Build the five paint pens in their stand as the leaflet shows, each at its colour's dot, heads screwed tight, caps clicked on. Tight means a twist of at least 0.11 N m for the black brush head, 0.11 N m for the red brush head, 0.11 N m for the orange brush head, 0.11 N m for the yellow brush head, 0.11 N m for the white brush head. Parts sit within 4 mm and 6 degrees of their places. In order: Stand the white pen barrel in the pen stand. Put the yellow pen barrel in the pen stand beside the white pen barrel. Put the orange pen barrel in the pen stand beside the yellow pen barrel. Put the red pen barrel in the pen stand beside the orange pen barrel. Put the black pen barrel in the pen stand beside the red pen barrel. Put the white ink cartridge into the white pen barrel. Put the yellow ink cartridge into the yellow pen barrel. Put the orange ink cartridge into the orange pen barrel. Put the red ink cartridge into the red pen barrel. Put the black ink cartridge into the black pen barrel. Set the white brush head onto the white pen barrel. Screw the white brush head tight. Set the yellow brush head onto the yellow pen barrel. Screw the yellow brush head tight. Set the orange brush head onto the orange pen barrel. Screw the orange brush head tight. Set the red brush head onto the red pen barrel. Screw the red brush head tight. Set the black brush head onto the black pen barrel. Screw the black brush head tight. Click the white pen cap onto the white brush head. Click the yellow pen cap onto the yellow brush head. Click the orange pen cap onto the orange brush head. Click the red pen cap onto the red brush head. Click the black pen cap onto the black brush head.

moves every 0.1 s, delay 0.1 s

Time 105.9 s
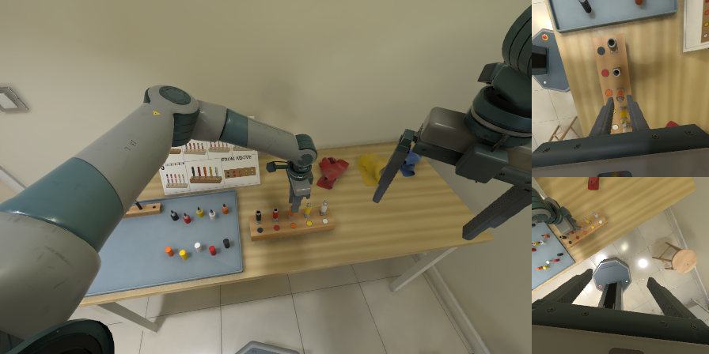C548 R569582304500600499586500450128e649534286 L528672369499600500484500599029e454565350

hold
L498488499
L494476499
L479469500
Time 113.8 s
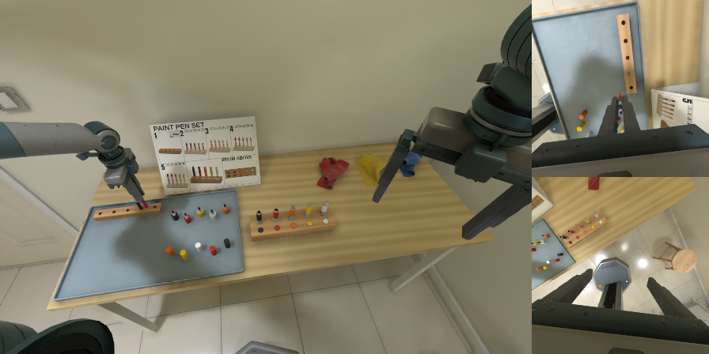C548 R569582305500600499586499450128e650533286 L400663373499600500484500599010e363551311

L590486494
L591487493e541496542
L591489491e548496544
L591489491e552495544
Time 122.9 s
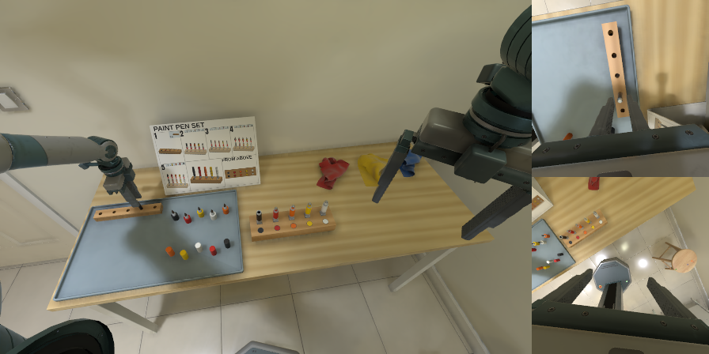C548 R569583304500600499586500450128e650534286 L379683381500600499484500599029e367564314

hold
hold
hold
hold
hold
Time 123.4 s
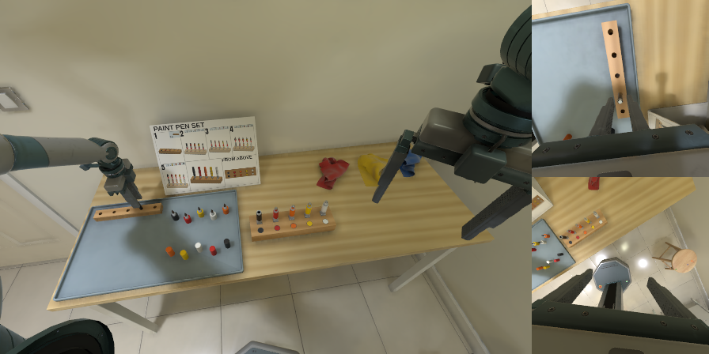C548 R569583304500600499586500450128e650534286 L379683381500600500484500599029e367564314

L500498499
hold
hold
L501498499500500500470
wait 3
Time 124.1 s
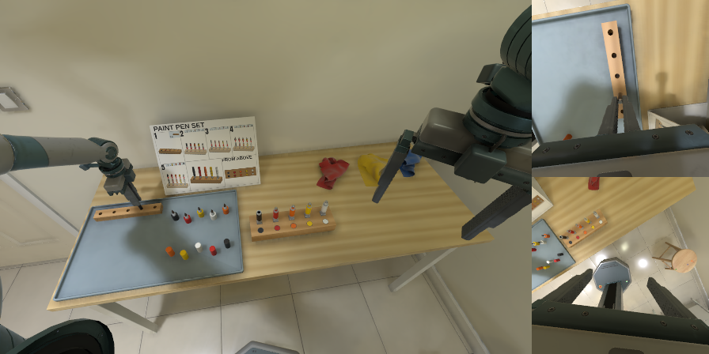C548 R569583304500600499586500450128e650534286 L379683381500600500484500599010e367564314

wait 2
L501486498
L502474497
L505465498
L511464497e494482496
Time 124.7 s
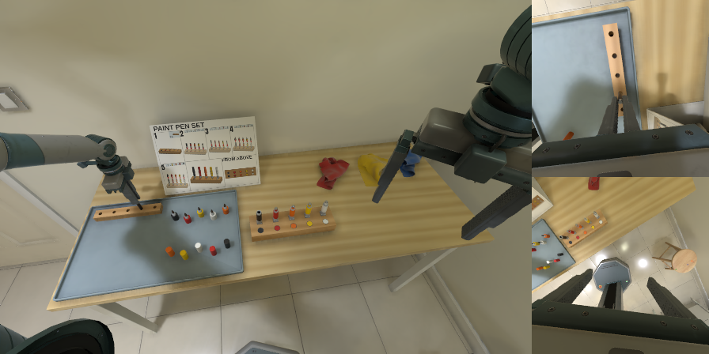C548 R569583304500600499586500450128e650534286 L379678381500600500484500599010e364561312

L528467494e497481498
L546471491e502482504
L562475489
L572479489
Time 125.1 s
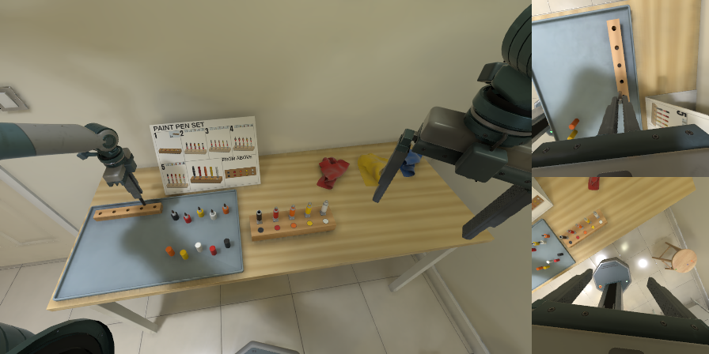C548 R569582305500600499586500450128e650533286 L394667379499600500484500599010e364555312

L577482488
Re499501501 L579484487e523492525
L581485485e527491529
L582485484
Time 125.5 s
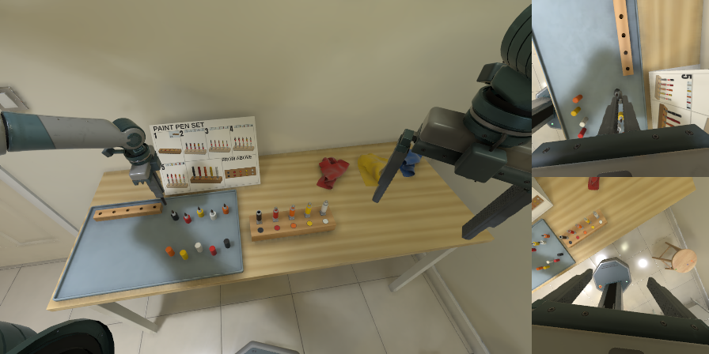C548 R569582304500600499586499450128e650533286 L416663376499600500484500599010e369552319

L583486484
L583486485
L582487485e544496535
L581487484e548495535
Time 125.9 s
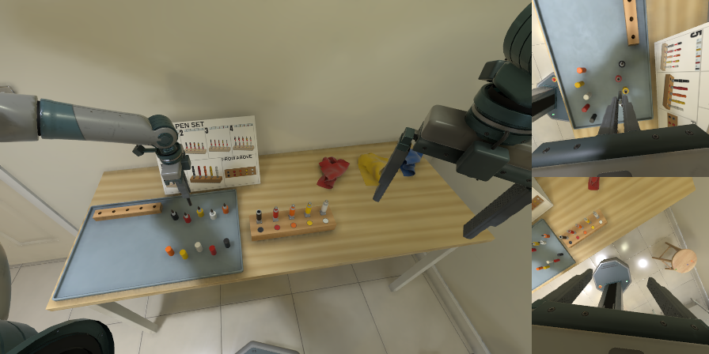C548 R569582304500600499586500450128e650533286 L441658372499600500484500599010e380550329

L584486485e554496536
L586485487e559496535
L587485488e565496534
L586486490e567498531
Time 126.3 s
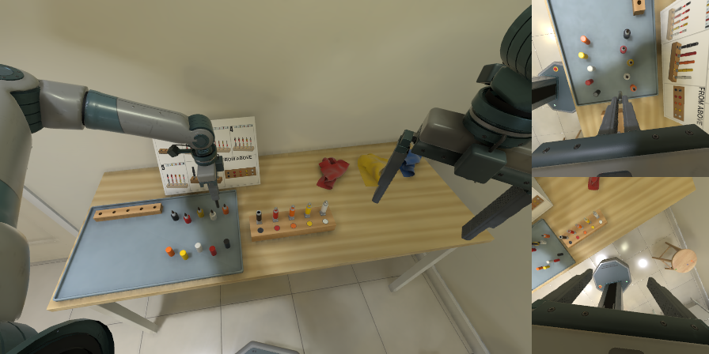C548 R569583304500600499586500450128e650534286 L468655368499600500484500599010e398549340

L581490490e568499527
L572496490e564503522
L557504491e551509516
L540509493
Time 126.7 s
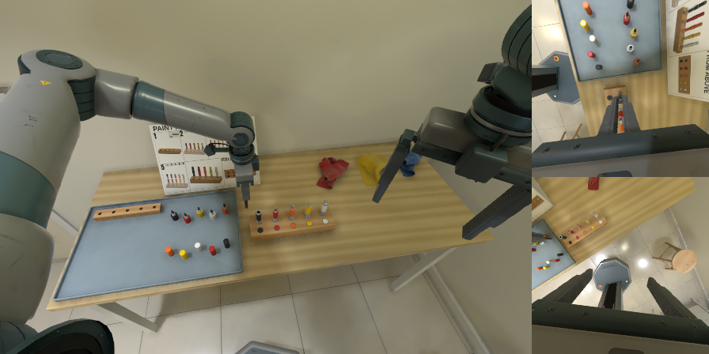C548 R569582304500600499586500450128e649533286 L494653365499600499484501599010e417548348

L522508495
L510505497
hold
hold
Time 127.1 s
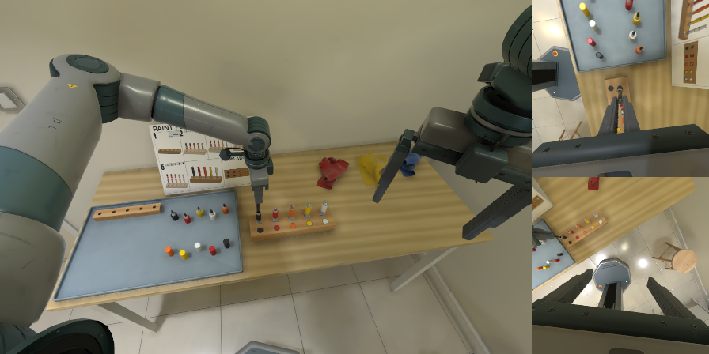C548 R569582304500600499586500450128e649533286 L498655364500600499484500599010e423551349

hold
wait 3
L498499499
hold
hold
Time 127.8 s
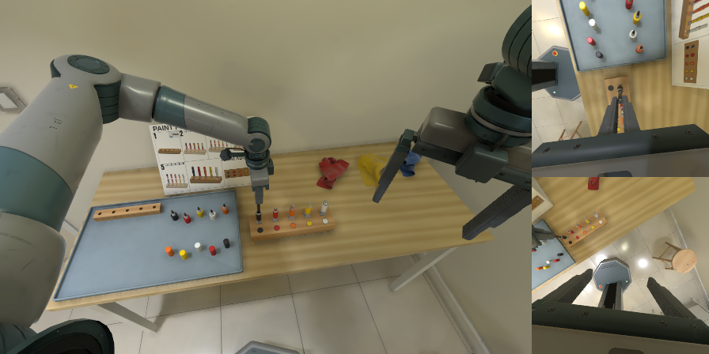C548 R569582304500600499586500450128e649533286 L498655364500600500484500599010e422551349

hold
L499500499
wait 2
L499500498
L500501498
L500505497
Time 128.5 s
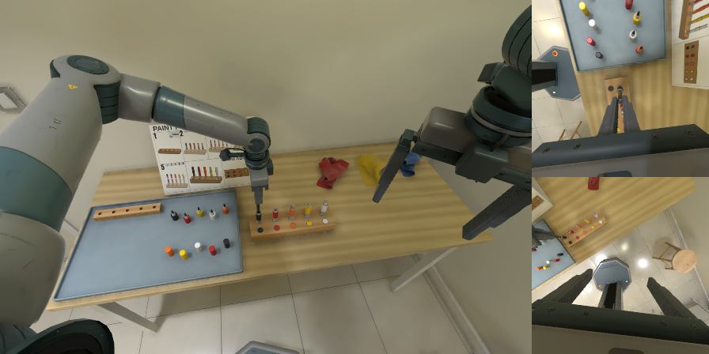C548 R569582304500600499586500450128e649533286 L497656364500600500484500599010e422551349

L501509498
L501515498
L501521499
L500527499
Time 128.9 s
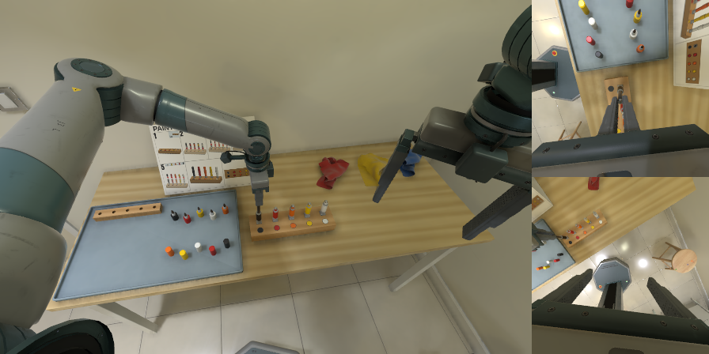C548 R569582304500600499586500450128e649533286 L498659364500600499484500599010e424554349

L499531500
L499530499e508520500
L499527498e508517500
L499518498
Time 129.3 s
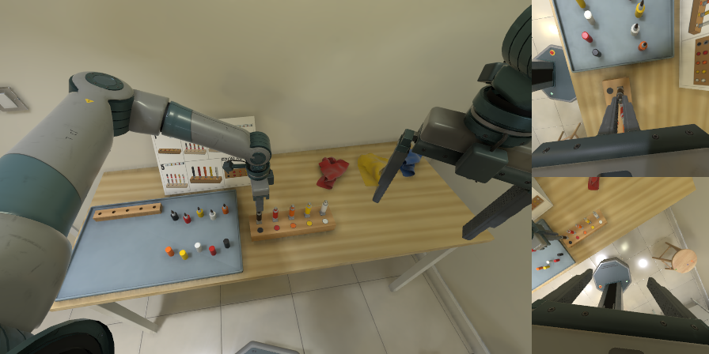C548 R569582304500600499586500450128e649533286 L498670364499600499484501599010e425560349

L500510498
hold
hold
hold
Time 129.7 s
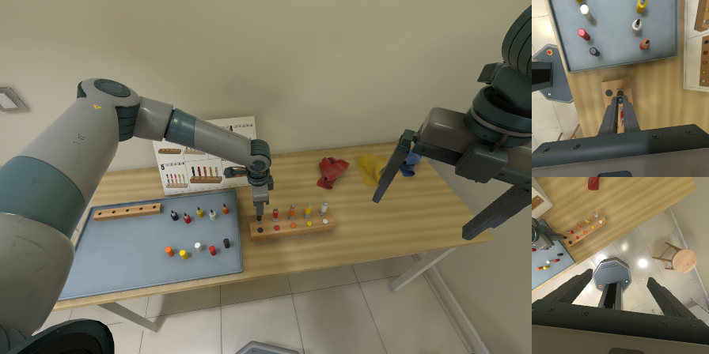C548 R569582304500600499586500450128e649533286 L498672364499600500484500599010e426562349

L499500498500500500519
hold
hold
hold
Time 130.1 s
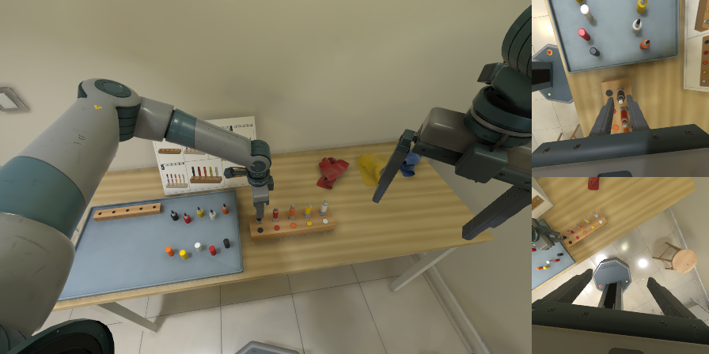C548 R569582304500600499586500450128e649533286 L498672364499600500485500599029e426562349

hold
hold
L498486499500498500500
L494475498500497500500
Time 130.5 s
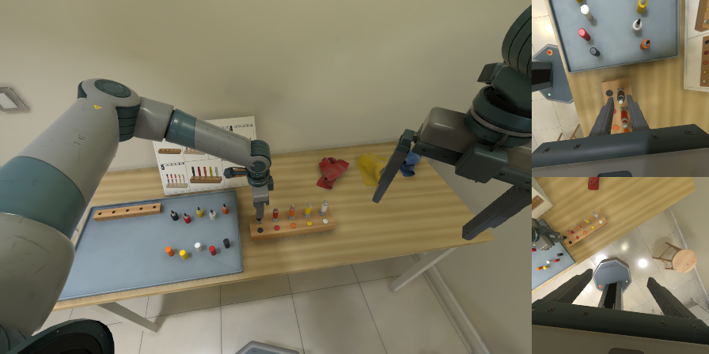C548 R569582304500600499586500450128e649533286 L498672364499600500484500599029e426561349

L480468501500495500500
L464471504500494500514
L445486510500492500500e453487488
L432503514500491500500e449498484
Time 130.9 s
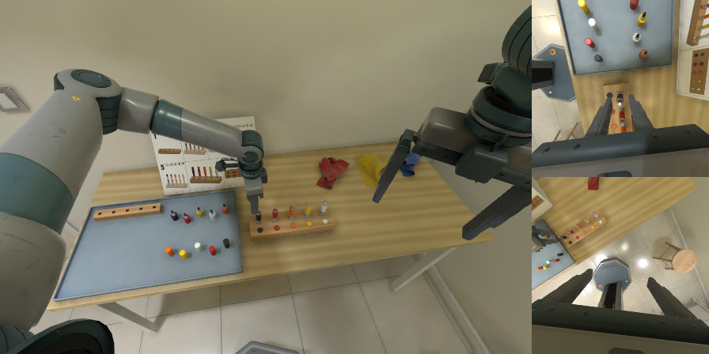C548 R569582304500600499586500450128e649533286 L489663365499600500478500598043e416555347

L426520517500490500500e448506481
L427530518500490500500e455514481
L430536517500490500500e461520481
L435538514500490500500e467521482
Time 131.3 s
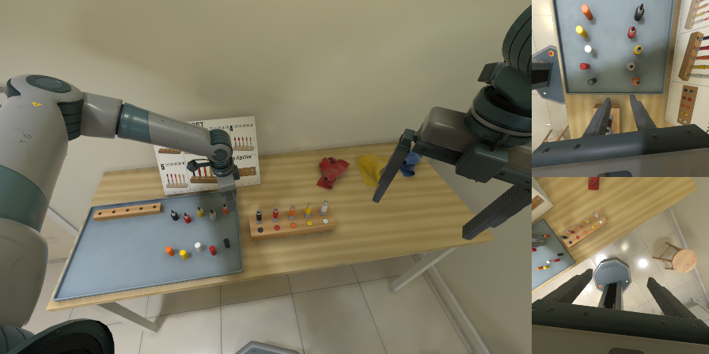C548 R569582304500600499586500450128e650533286 L467671371500600500467500595043e401558341

L448537510500492500500e477520486
L463532507500494500500
L480522504501496500500
L490511502
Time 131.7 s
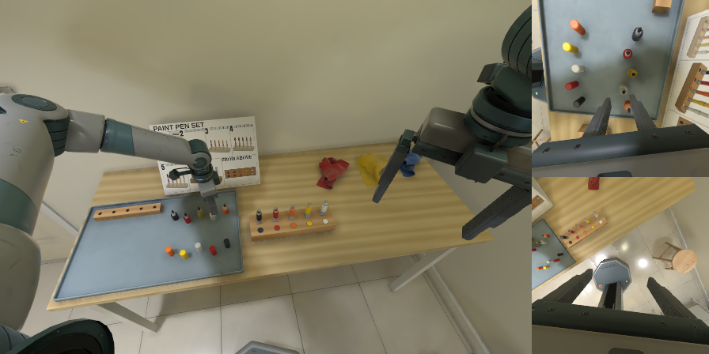C548 R569582304500600499586500450128e650533286 L453682374500600499460501592043e395564337

hold
hold
hold
hold
hold
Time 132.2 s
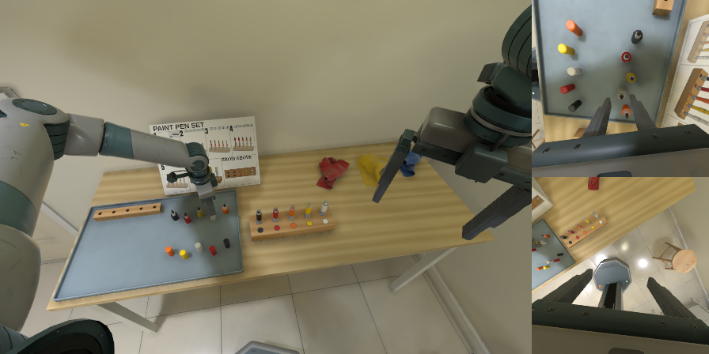C548 R569582304500600499586500450128e650533286 L452683374500600500459500591043e394565337

L501499499
hold
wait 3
L500507500
L499516500
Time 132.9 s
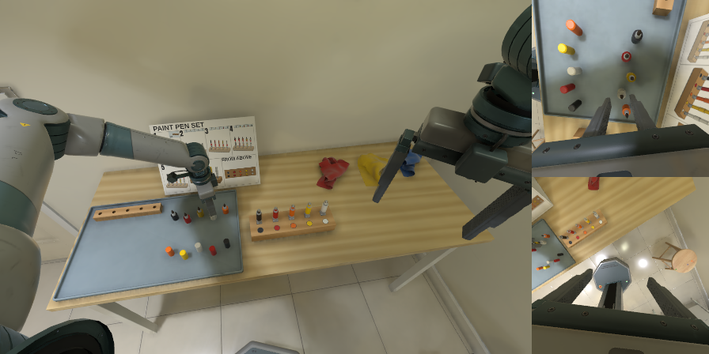C548 R569582304500600499586500450128e650533286 L452683374500600500459500591043e394565337

L499526501
L498531502
L499531501
L499527501
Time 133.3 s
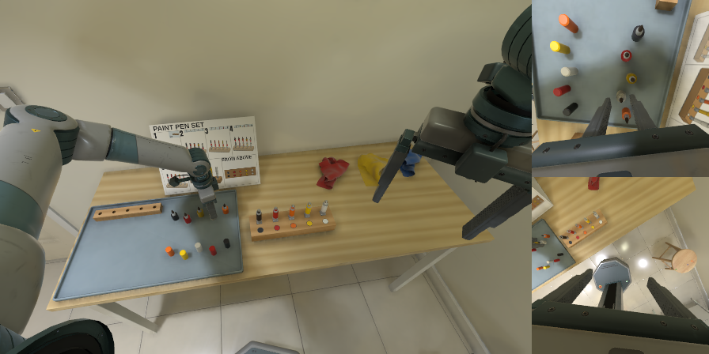C548 R569582304500600499586500450128e650533286 L451691375500600500459500591043e397571337

L500517499
L500509499
hold
hold
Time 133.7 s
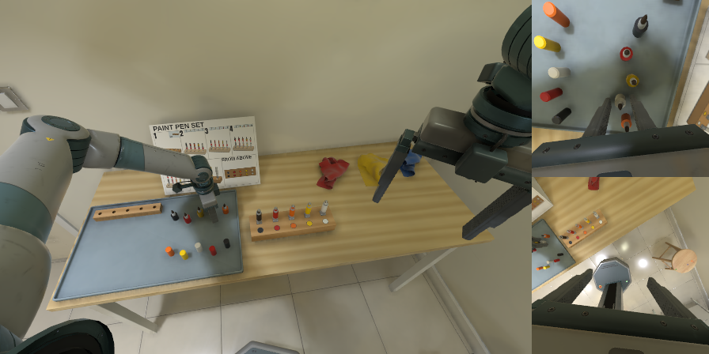C548 R569582304500600499586500450128e650533286 L451697375500600500459500591043e398574337

hold
L499501499
L498503500500500500460e506501503
L498503500500500500460e506501503
L499501500500500500471e506501503
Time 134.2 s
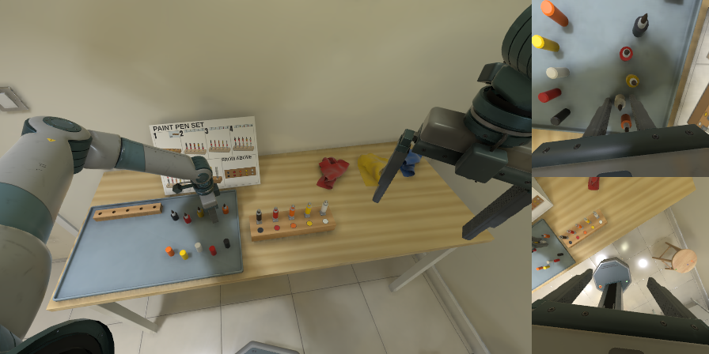C548 R569582304500600499586500450128e650533286 L451698375500600500459500591023e399574338

Le503502501
hold
hold
L499487499500494500500
L501473499500487500500
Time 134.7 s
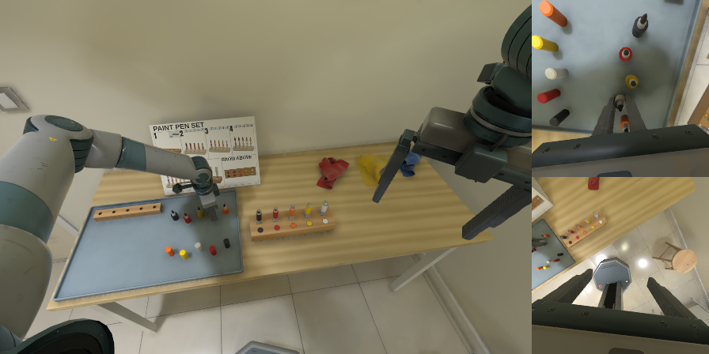C548 R569582304500600499586500450128e650533286 L451698375500600500458500591023e399574338

L511455499500476500500
L524444498500467500500e501473506
L540441498500459500500e512473511
L552445498499455500500e525476516
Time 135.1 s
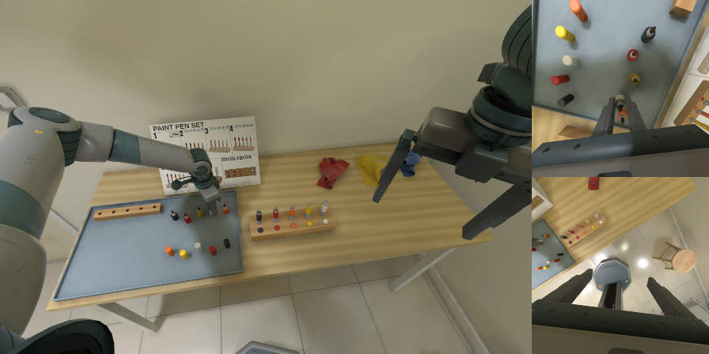C548 R569582304500600499586500450128e650533286 L457683375500600500432500573023e397566339

L564455499499453500500e539484520
L573463499499453500500e550490522
L581471498500453500500e561496523
L584476497500452500500e566499521
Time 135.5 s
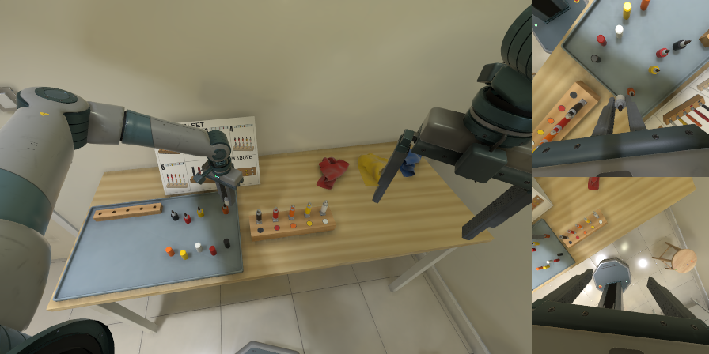C548 R569583304500600499586500450128e650534286 L475671376500600500407500536023e411561345

L585479496500452500500e569501518
L584480496500452500500e570502514
L584480497500452499500e573502511
L584481498501452499500e574502507
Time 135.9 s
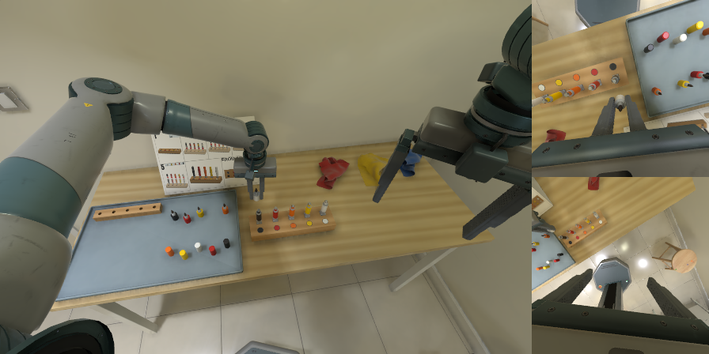C548 R569582304500600500586500450128e649533286 L505664375500600499402499478023e432561350

L583482498501452499500e575502503
L582483496501453499500e576503499
L582486494501452499500e577505494
L582491493501453499500e581508489
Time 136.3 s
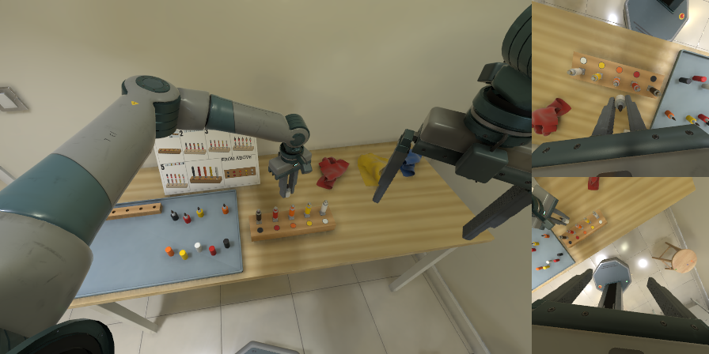C548 R569582304500600499586500450128e649533286 L529659375500600499423500437023e456561351

L579500495500454499500e581514483
L572509497500457499500
L551519498501464499500
L530523499501473499500
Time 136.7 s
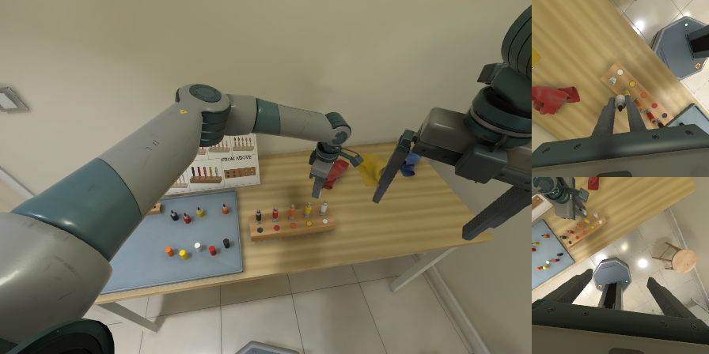C548 R569582304500600499586500450128e649533286 L553659374500600499462499407023e479566345

L512519500502484499500
L502511500501492500500
hold
hold
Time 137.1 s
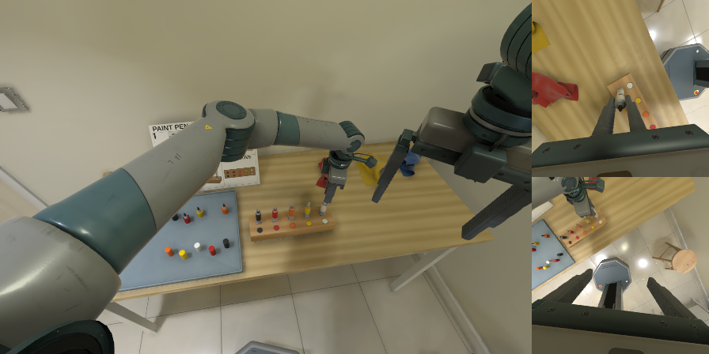C548 R569582304500600499586500450128e649533286 L559665374501600500480500402023e484570343

hold
hold
hold
hold
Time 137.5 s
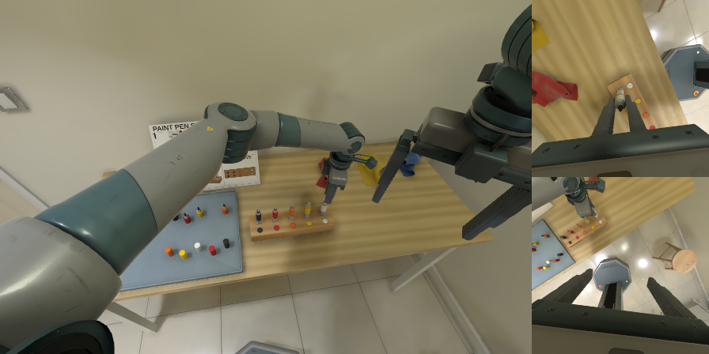C548 R569582304500600499586500450128e649533286 L559666374500600500480500402023e484570343

hold
L497499499
L497498499
hold
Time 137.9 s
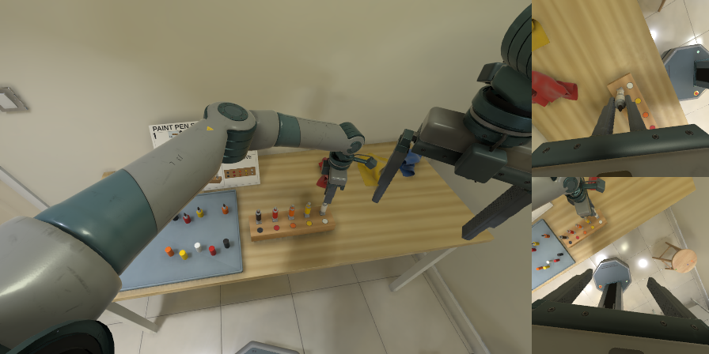C548 R569582304500600499586500450128e649533286 L558665374500600500480500402023e484570343

hold
L498499499
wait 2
L498500499
L498502499
L497505499
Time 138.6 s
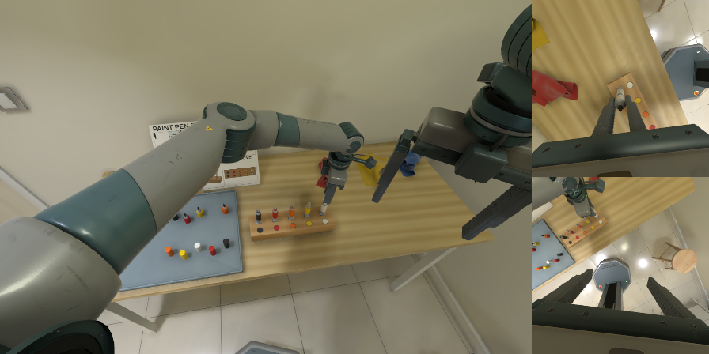C548 R569582304500600499586500450128e649533286 L558666374500600500480500402023e483570343

L497508499
L497514499
L498517499
L498514499
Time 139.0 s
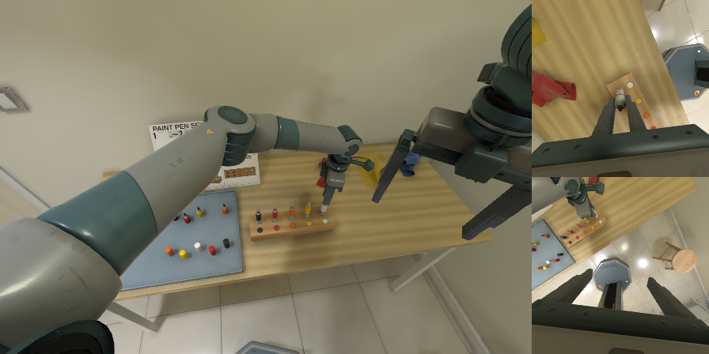C548 R569582304500600499586500450128e649533286 L558670374500600500480500402023e484573342

L498508499
hold
hold
hold
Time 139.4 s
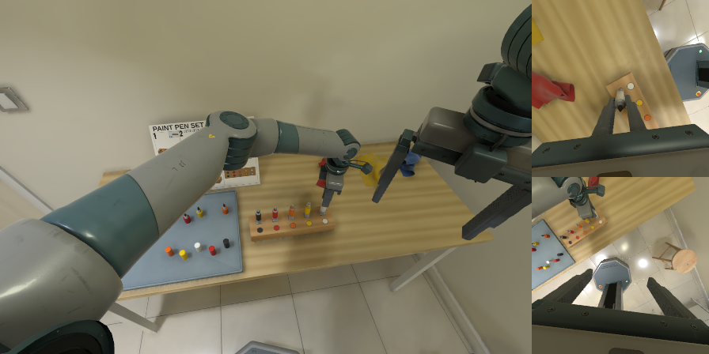C548 R569582304500600500586500450128e649533286 L558671374501600500480500402023e484574342

hold
L498502499500523500500e504501498
L498502498500547500500
L498502498500566500500
L499502498500574500500e504504497
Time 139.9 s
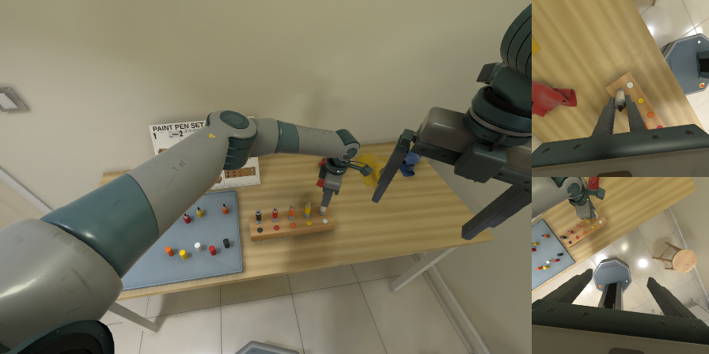C548 R569583304500600500586500450128e649533286 L558671374501600500454500411023e484574342

L498502499500576500500
L498502499500577500500
L498502499500578500500e505503498
L498501498500578501500
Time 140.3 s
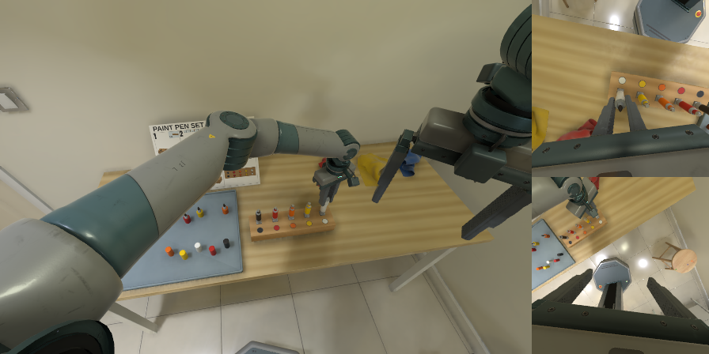C548 R569583304500600500586500450128e649533286 L558672374501600500404501474023e484574342

L497501498500578501500
L497501498500578501500
L497501499500578501500e503503497
L497501499500578501500
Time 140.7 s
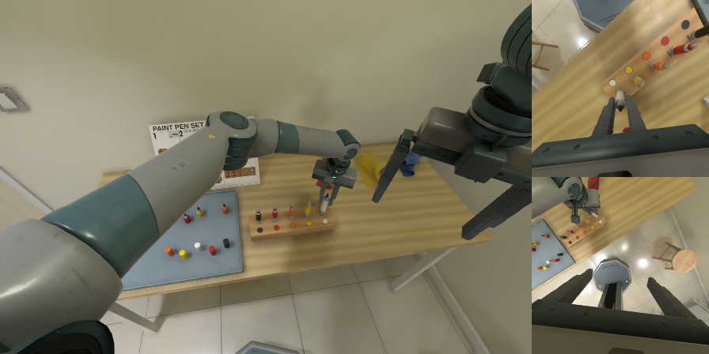C548 R569582304500600499586500450128e649533286 L558672374500600500417500555023e484574342

L497501499500578501500e506501497
L497501499500578501500
L497501499501578501500
L497501499501578501500e505503498
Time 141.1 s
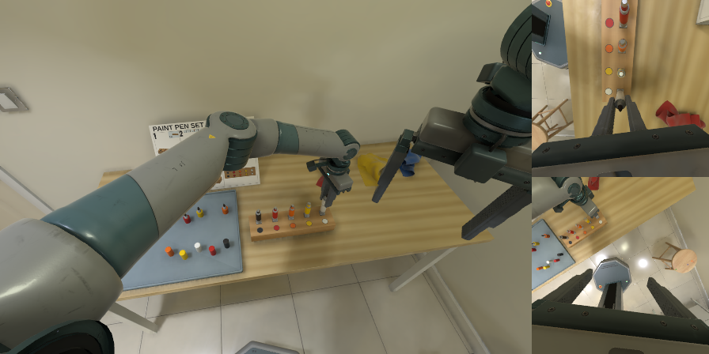C548 R569583304500600500586500450128e649533286 L558672374500600500486500599023e484575342

L497501499501578501500
L497501499501578501500
L497501499501578501500e504502498
L497501499501578500500
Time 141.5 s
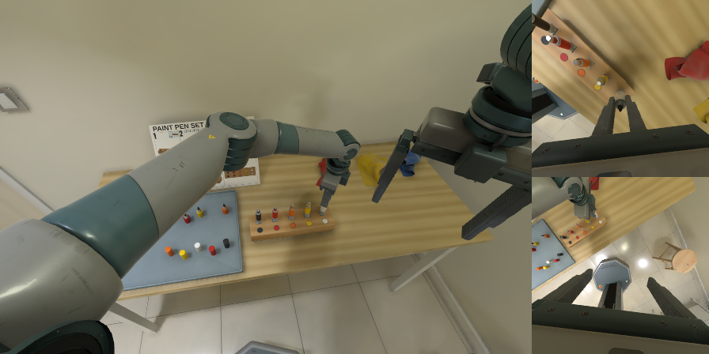C548 R569582304500600500586500450128e649533286 L558672374500600500573500568023e484575342

L497501499500579500500
L497501499500579500500e504502498
L497501499501578501500
L497501499501578500500
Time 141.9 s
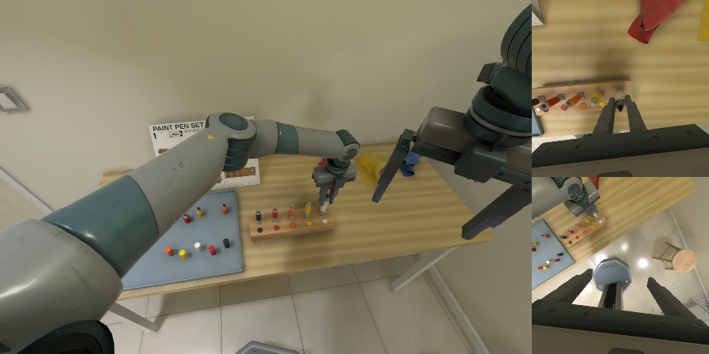C548 R569582304500600500586500450128e649533286 L558672374500600500599500490023e484575342

L497500499501577500500e503502499
L497500500500564500500
L497500500500547500500
L498500499500528500500
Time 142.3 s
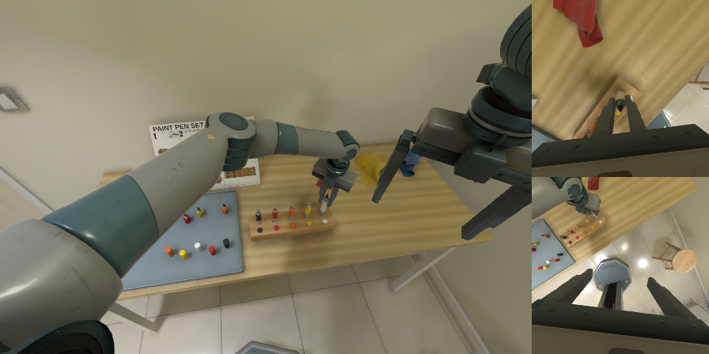C548 R569583304500600499586500450128e649533286 L558672374501600500571500430023e484575342

hold
hold
L498500499
hold
